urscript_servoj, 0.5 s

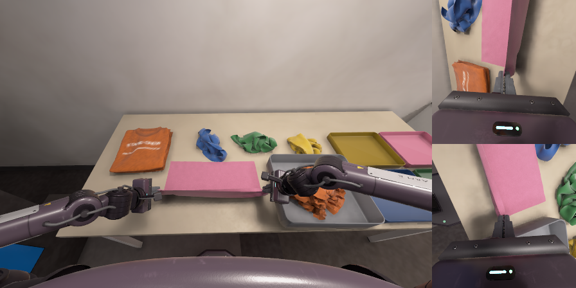R joints 74 72 -106 124 -42 -23 -131, 397 -208 137, 29 24 -93, 95 -20 24, 2. L joints 28 84 -73 130 -14 -37 9, 395 248 139, 55 -15 -82, -83 -1 -55, 2. Torso joints 842. Base. Head 0 50. Camera 131 0 754, 64 0 -77, 0 -100 0
servoj([1.2945, 1.2577, -1.8547, 2.1615, -0.7330, -0.3979, -2.2863]) # right
rq_move(251) # right
servoj([0.4873, 1.4634, -1.2709, 2.2661, -0.2466, -0.6374, 0.1543]) # left
rq_move(251) # left
set_torso([0.842])
set_base([0.000, 0.000, 0.0000])
set_head([-0.0003, 0.8743])

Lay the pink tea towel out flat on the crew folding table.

servoj([1.1815, 1.2533, -1.9771, 2.1783, -0.5559, -0.5347, -2.3744]) # right
rq_move(255) # right
servoj([0.3195, 1.4318, -1.4132, 2.2254, 0.1386, -0.6335, -0.1144]) # left
rq_move(255) # left
set_torso([0.844])
set_base([0.000, 0.000, -0.0005])
